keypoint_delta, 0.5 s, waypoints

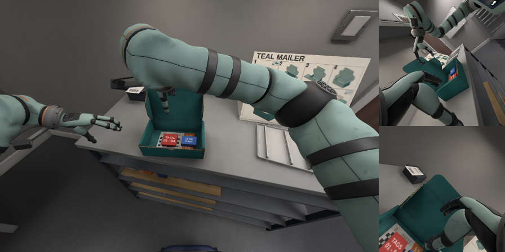R -63 228 332, 1 99 14, 7 -14 99, 66, tips 13 0 105, 18 79 105, 4 78 106. L -278 323 274, 37 92 10, -89 38 -25, 81, tips 13 10 103, 18 -90 104, 3 -90 105. Base. Head 0 31. Camera 1267, 0 72 70, 100 0 0

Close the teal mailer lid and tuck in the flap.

R502470500503502513502494512t500500500i500500500m500500500 L500500500t500500500i500500500m500500500 B500500500 E499500
